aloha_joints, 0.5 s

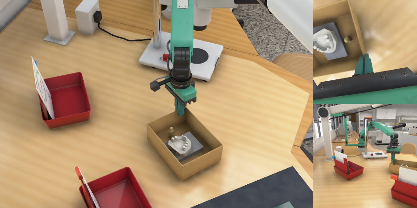R joints -19 58 53 65 56, 613 210 953, 7 3 -100, -60 -80 -6, 2. Camera 1513 496 2024, -62 -25 -74, -36 93 -1
[-0.330, 1.008, 0.928, 1.127, 0.972, 0.02]

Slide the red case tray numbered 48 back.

[-0.330, 1.008, 0.932, 1.103, 0.973, 0.13]
